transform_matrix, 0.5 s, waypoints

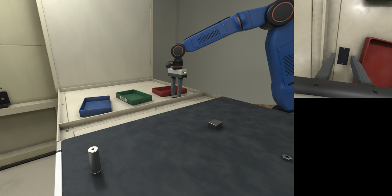R 276 -721 708, 0 0 -100, -72 -69 0, 47. Camera 1192 -685 970, -92 -24 -30, -25 97 -2
matrix: 0.695 -0.719 0.004 0.276 -0.719 -0.695 0.001 -0.721 0.002 -0.003 -1.000 0.708; gripper: 0.047

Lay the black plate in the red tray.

matrix: 0.695 -0.719 0.004 0.275 -0.719 -0.695 -0.001 -0.721 0.004 -0.002 -1.000 0.694
